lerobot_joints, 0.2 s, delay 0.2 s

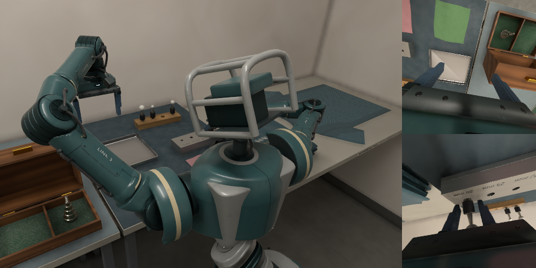R joints 104 66 -100 129 -126 70 -109, 494 -246 57, 71 0 -71, 0 100 0, 40. L joints -24 143 49 87 -43 101 -145, 413 247 273, 0 0 -100, 0 100 0, 110. Torso joints 255. Base. Camera -458 453 718, 71 -48 -51, -54 -84 5
{"right_j1.pos": 103.8, "right_j2.pos": 65.8, "right_j3.pos": -100.3, "right_j4.pos": 129.1, "right_j5.pos": -126.1, "right_j6.pos": 69.6, "right_j7.pos": -108.8, "right_grip.pos": 37, "left_j1.pos": -24.1, "left_j2.pos": 142.8, "left_j3.pos": 49.2, "left_j4.pos": 86.7, "left_j5.pos": -43.1, "left_j6.pos": 101.0, "left_j7.pos": -144.6, "left_grip.pos": 100, "t1.pos": 255.3, "forward.pos": 0.0, "left.pos": 0.0, "turn_left.pos": 0.0}

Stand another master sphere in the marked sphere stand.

{"right_j1.pos": 109.6, "right_j2.pos": 66.4, "right_j3.pos": -95.4, "right_j4.pos": 129.6, "right_j5.pos": -116.7, "right_j6.pos": 75.0, "right_j7.pos": -112.6, "right_grip.pos": 37, "left_j1.pos": -24.1, "left_j2.pos": 142.8, "left_j3.pos": 49.2, "left_j4.pos": 86.7, "left_j5.pos": -43.1, "left_j6.pos": 101.0, "left_j7.pos": -144.6, "left_grip.pos": 100, "t1.pos": 255.4, "forward.pos": -0.2, "left.pos": -0.1, "turn_left.pos": 0.0}
